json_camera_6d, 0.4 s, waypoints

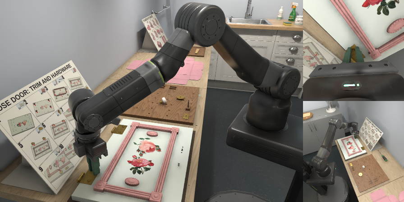R -178 210 734, 0 89 46, 67 34 -66, 14. Base. Camera 545, 0 -89 -46
{"arm": {"position": [-0.178, 0.210, 0.734], "rotation": [0.742, -0.310, 0.595, 0.670, 0.336, -0.662], "gripper": 0.014}, "base": [0.000, 0.000, 0.000]}

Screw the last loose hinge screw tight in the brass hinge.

{"arm": {"position": [-0.178, 0.210, 0.734], "rotation": [0.516, -0.392, 0.762, 0.857, 0.237, -0.458], "gripper": 0.014}, "base": [0.000, 0.000, 0.000]}
